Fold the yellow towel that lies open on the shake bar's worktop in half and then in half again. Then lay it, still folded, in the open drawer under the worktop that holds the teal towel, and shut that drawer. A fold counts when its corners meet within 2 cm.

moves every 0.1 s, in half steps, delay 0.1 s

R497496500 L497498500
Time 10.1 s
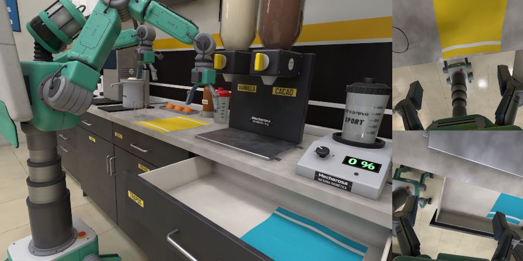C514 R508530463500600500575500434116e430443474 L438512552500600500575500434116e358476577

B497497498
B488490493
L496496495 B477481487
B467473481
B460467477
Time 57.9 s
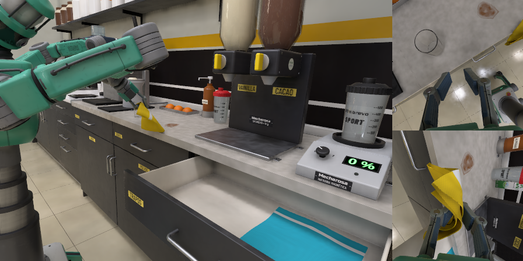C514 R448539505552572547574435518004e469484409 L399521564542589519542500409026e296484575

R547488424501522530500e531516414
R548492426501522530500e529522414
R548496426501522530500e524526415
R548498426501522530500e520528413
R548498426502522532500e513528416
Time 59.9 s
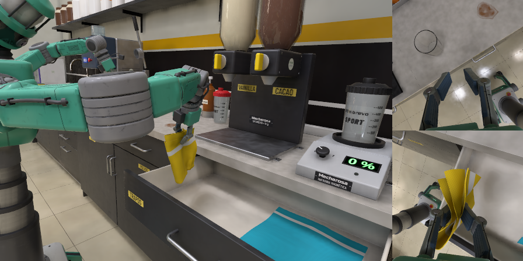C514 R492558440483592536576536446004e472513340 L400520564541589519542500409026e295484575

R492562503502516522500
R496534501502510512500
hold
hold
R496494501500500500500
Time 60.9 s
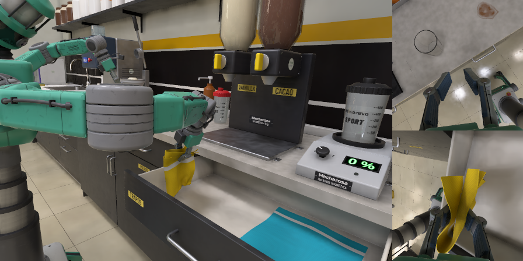C514 R491571440473588539562547438004e472517341 L399520564541589519542500409026e295484575

hold
hold
hold
hold
hold
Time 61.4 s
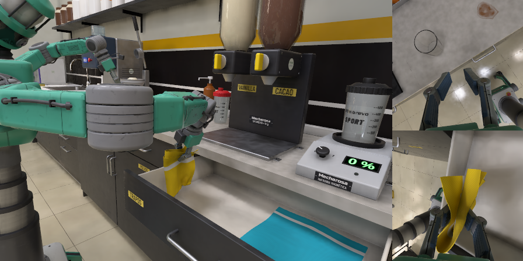C514 R491571440473588539562547438004e472517341 L400521564541589519542500409026e295484575

hold
hold
R511514488502500503500
R524530476504500505500
R531534468507500505500
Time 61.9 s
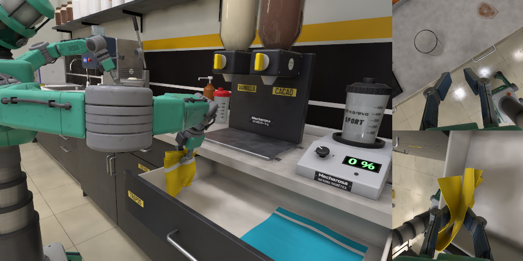C514 R494575438471587541562549439004e472518340 L399521564541589519542500409026e295484575

R531534465507500505500
R531532465507500505500
R531532465505500506500
R534530465505502506500e500520500 Le503500500
R534532465507502505500
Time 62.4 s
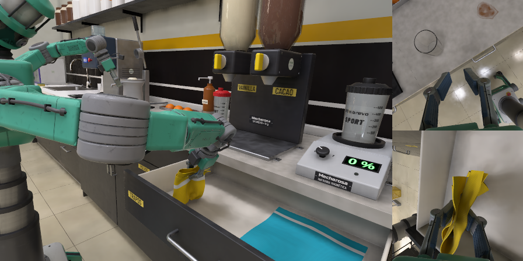C514 R503584429466582546558557442004e471522337 L400521564541589519542500409026e295484575

R533532464507500505500
R533530464505500503500
R534528465504500505500
R534528465505500506500
R534528465507500505500
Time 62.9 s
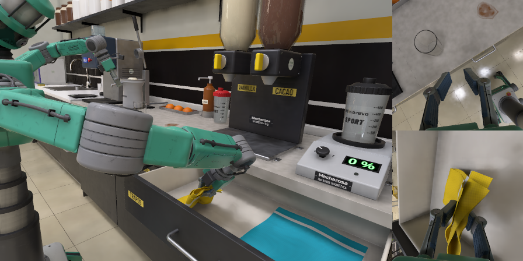C514 R512593420462578550555562445004e471525338 L399520564541589519542500409026e295484575

R533530464507500505500
R533530464505500506500
R533530464504500505500
R531530468505500503500
R528526470505500503500
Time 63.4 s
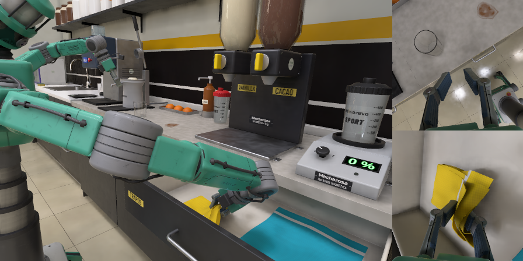C514 R522602410458573554552568448004e474530344 L400521564541589519542500409026e295484575

R521522475502500503500
R516516482502500503500
R507508489
hold
hold
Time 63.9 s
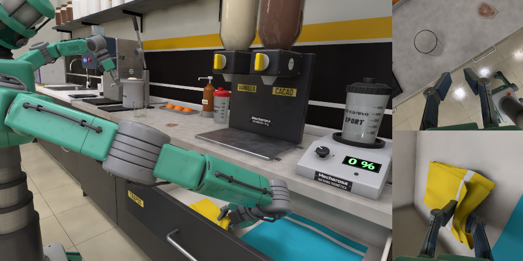C514 R527607405456570556550571451004e476535351 L400521564541589519542500409026e295484575

hold
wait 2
R497494502
R495494504
hold
hold
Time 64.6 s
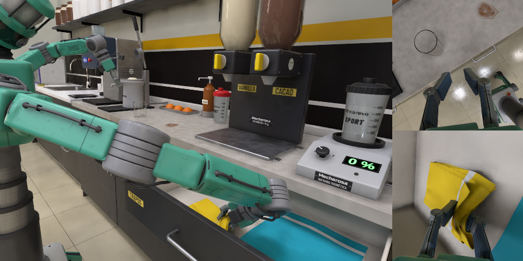C514 R527607405456570556550571451004e476535351 L399521564541589519542500409026e295484575

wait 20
R499492498500500500513
R500490497
R500492497
hold
hold
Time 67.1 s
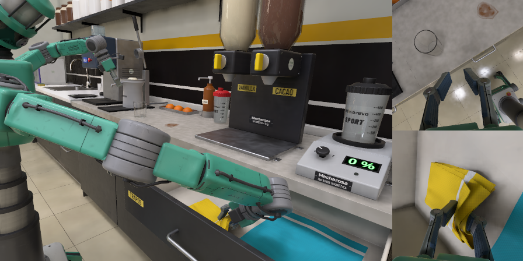C514 R527606405456570556550571451004e476535351 L400521564541589519542500409026e295484575

R499494498
R512488486
R526482472499500498500
R533470461493502491500
R530456458485502481500e497474477
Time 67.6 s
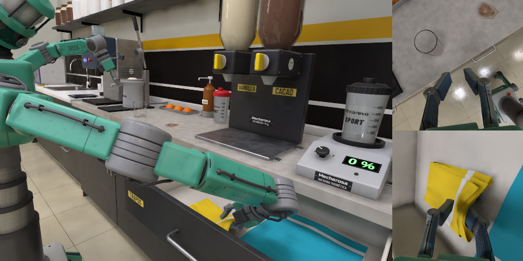C514 R531605401456570556550571450017e477535354 L399520564541589519542500409026e295484575

R511436463482502474500
R488424479480502472500
R473420488479502473500
R468420495479502473500
R465422497480502472500
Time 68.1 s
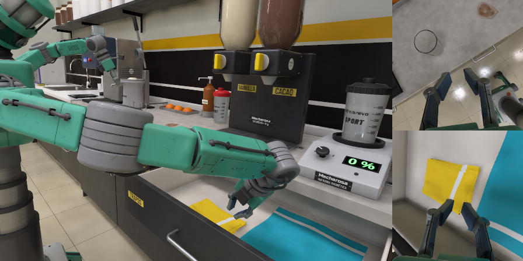C514 R531587393477588542563546438017e468521332 L399520564541589519542500409026e295484575

R465422497480502472500
R465424497480502475500
R469434496481502479500
R480460498489500486500
R493484501496500495500
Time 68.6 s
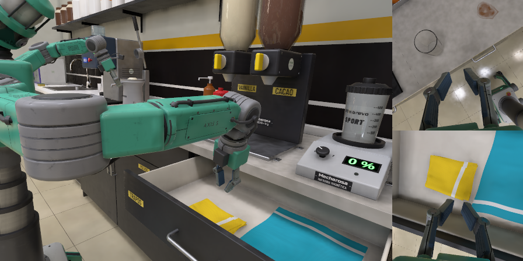C514 R523568393500597526570519431017e460519322 L399520564541589519542500409026e295484575

hold
hold
hold
hold
R500508503497514502536
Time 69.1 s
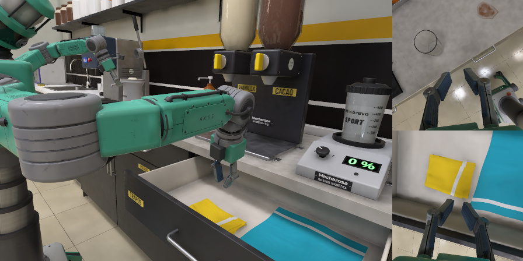C514 R523568393500597525570518430017e460519322 L400521564541589519542500409026e295484575

R505520506495530504500
R508526507495536504500
R507524505495536504500
R507524505497536505500
R507524505497534505500
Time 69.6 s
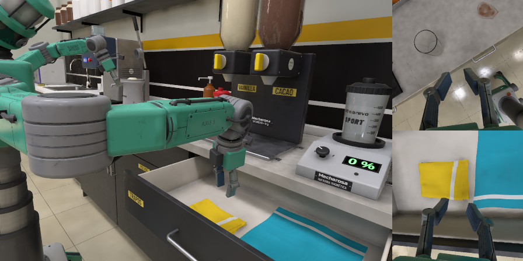C514 R525575394503598521547517413048e462519324 L400520564541589519542500409026e295484575

R507524505495534504500
R505524506495536504500
R505524506495536504500
R505526503495536504500
R505526503495534504500e514508517
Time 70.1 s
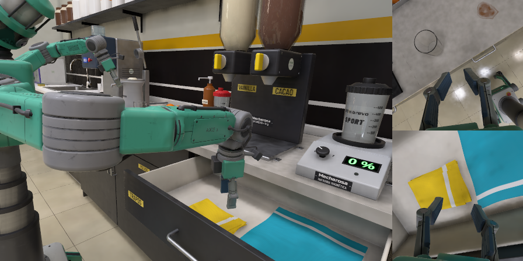C514 R528583395504599515515514402053e464519328 L399521564541589519542500409026e295484575

R504524505495534504500
R504526505495536504500
R504524505495536504500
R502526503495536504500
R502526503495536504500
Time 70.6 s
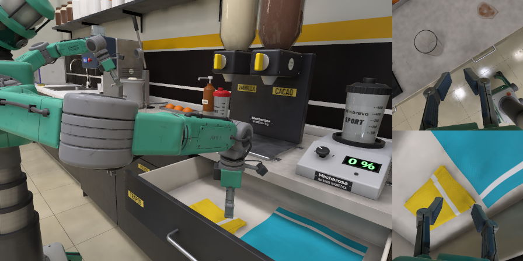C514 R529591396504599509481510402053e468520332 L400520564541589519542500409026e295485575

R501526504495534504500
R501526502495534504500
R501530502495530504500
R501538502497522502500e513514523 Le507500502
R501542504498512501500e512516521
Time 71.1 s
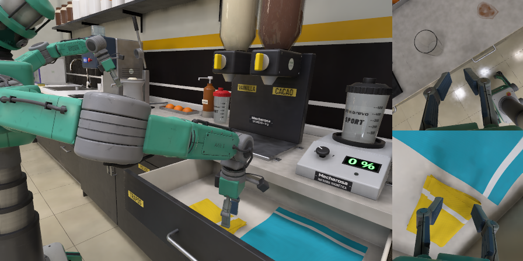C514 R531600397502600504452504413053e471521337 L399520564541589519542500409026e295485575

R500542503e506516518
R498534501
R497522500
R497510500
hold
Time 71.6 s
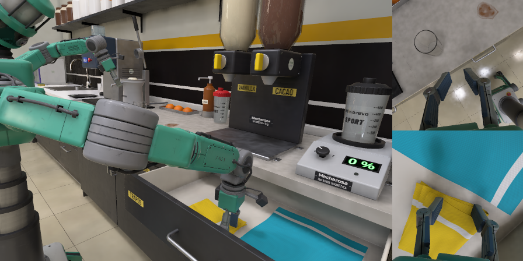C514 R531609398501600503449504414054e473524341 L399520564541589519542500409026e295484575

hold
hold
R498500501502500499504
R500502503502500499509
R501502504
R501504504500500500513
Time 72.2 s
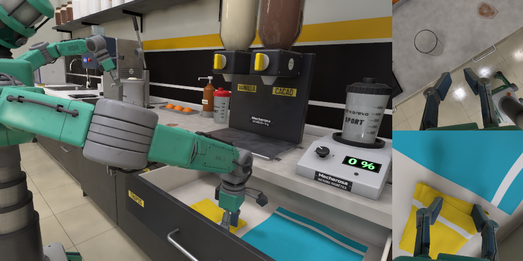C514 R531609398502600504449504414059e473524341 L399520564541589519542500409026e295484575

R500502503
R500502503
hold
hold
hold
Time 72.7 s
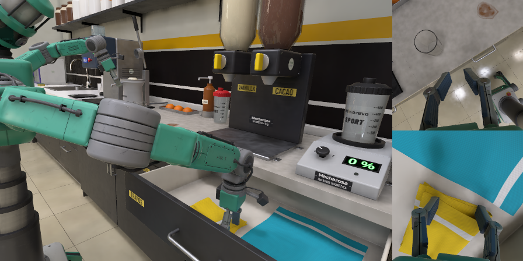C514 R532610399502600503448504414067e473524343 L399521564541589519542500409026e296484575

R496484498502496499500
R496464498502490499500
R496452498502480496500
R493452498503468495500
R492452499503462495500
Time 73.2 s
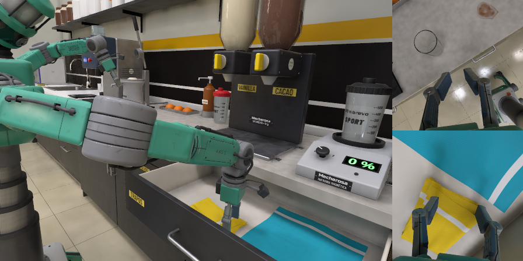C514 R532602399503600505462506408067e472522339 L400520564541589519542500409026e295484575

R490452500503462495493
R489454499502464496500
R488456497502464496486
R486456496503462495500
R485456494503462495490
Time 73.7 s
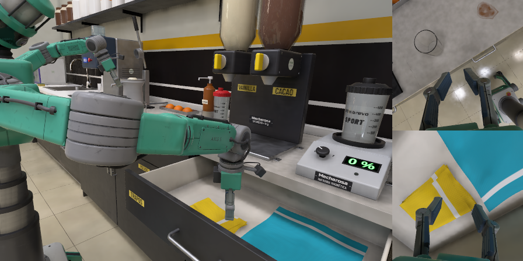C514 R529592398505599509493509401053e469520334 L400520564541589519542500409026e295484575

R483456495503464495500
R482456496501464494492
R479458496501462494500
R478460495502462496494
R478460495503464495500
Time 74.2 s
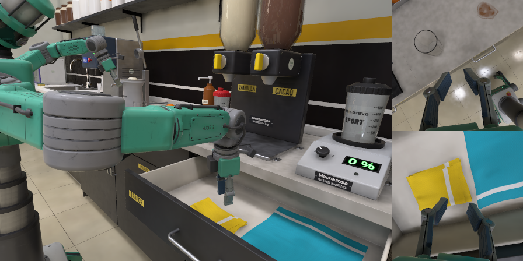C514 R524580397506599514532511406032e464519326 L399521564541589519542500409026e295484575

R477460493503464495492
R474460493502462496500
R472462494502462496500
R472464494503464495500
R474468493502466496500
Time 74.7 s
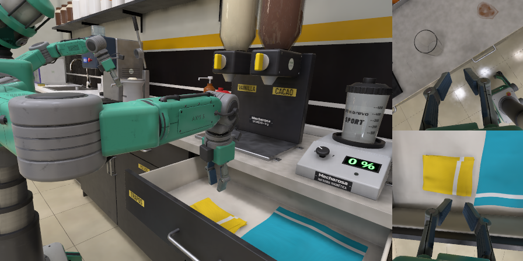C514 R519571395506598518561511421024e460519322 L400521564541589519542500409026e295484575

R483478495502478499500
R492490499
hold
hold
R467496493500500500484
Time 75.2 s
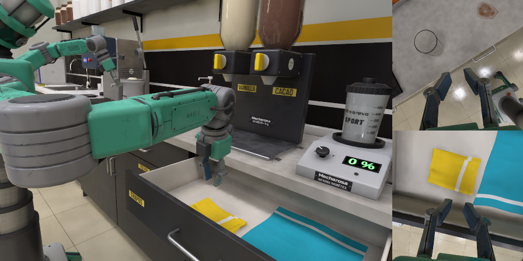C514 R516568394504598520570511430024e458519319 L400521564541589519542500409026e295484575

R432496485
R413496480
R408496481
R408498481502500499500
R410498482502500496500
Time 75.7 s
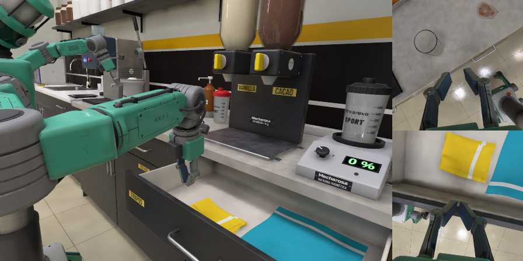C514 R495568390506598521571510430005e445525308 L399521564541589519542500409026e295484575

R410502480504500492500e435522460
R414514481507502487500e422520457
R433540487508502484500
R457564491508500484500
R482576499508500484500
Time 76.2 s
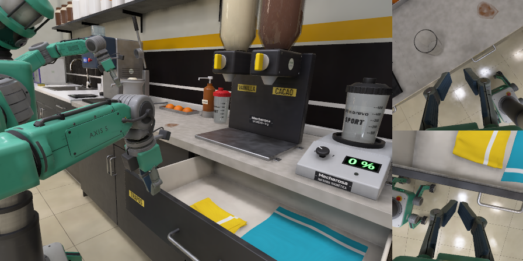C514 R477575386517595525571506430005e429530299 L399520564541589519542500409026e296485575

R501576507506500485500
R516558520507500487500
R529538533507500487500
R539518543507502487500
R547504550510502487500
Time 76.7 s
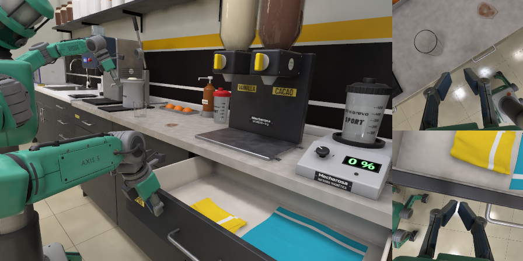C514 R480591391529591531571501430005e426531298 L399520564541589519542500409026e296485575

R556500558513500487500
R561500561514500486500
R562498563514500486500
R561498564514500486500
R561498564516500485500
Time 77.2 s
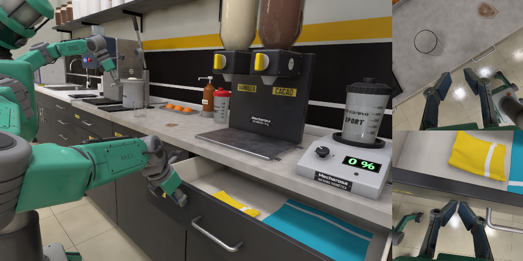C514 R498592408541581542571501429005e446528309 L400520564541589519542500409026e296485575

R561500564515500483500
R562498563513500484500
R561498564514500486500
R561500564516500485500
R560500562516500485500
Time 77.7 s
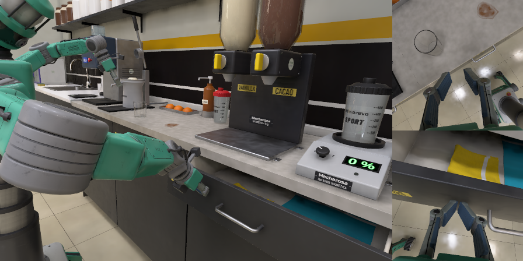C514 R513593424550570551571501430005e459523321 L400521564541589519542500409026e296485575

R560498560514502486500
R555498556513502487500
R547496550508500491500
R539496543505500493500
R532496534
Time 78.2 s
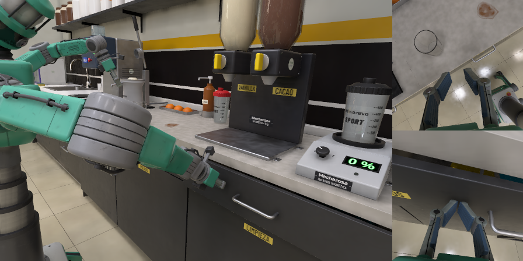C514 R529594440557558558571501430005e472522339 L400521564541589519542500409026e296485575

R523496523
R512494511
hold
R501496504
hold
R497494500498500501500
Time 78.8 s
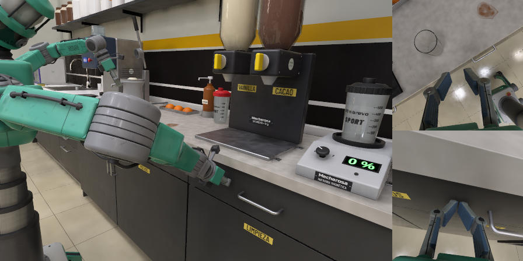C514 R532595443558557558571500429004e473522342 L399520564541589519542500409026e296485575

R482484484494500505500
R461476464489500509500
R450470450489500512500
R449470449487500513540
R453474453487500513540
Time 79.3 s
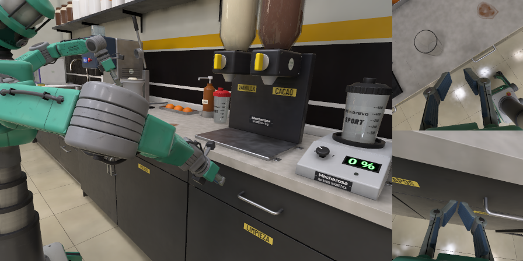C514 R524589434553566553571500429005e468517333 L399520564541589519542500409026e295485575

R456478461489500512540
R462482469490500510540
R470484475493500508540
R482488486495498504525
R493494495
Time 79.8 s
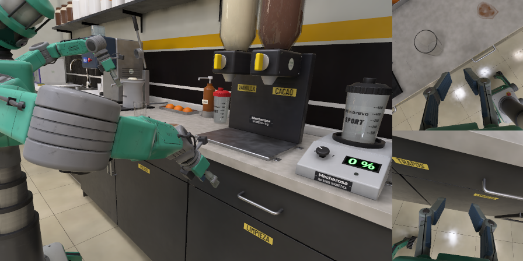C514 R515585426547574548571501430046e462519324 L399520564541589519542500409026e296485575

hold
hold
hold
hold
hold
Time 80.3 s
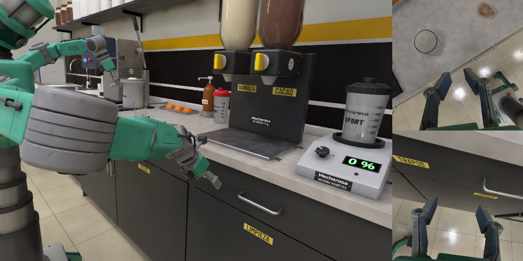C514 R515585426547574548571500430070e462519324 L399521564541589519542500409026e296485575

hold
hold
hold
hold
hold
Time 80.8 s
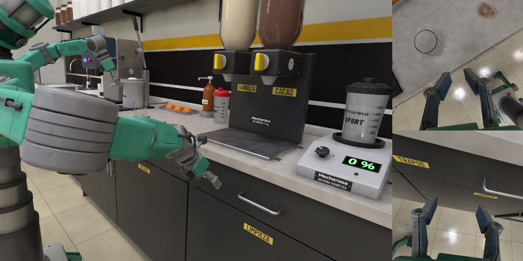C514 R515585426547574548571500430070e462519324 L400521564541589519542500409026e296485575

done
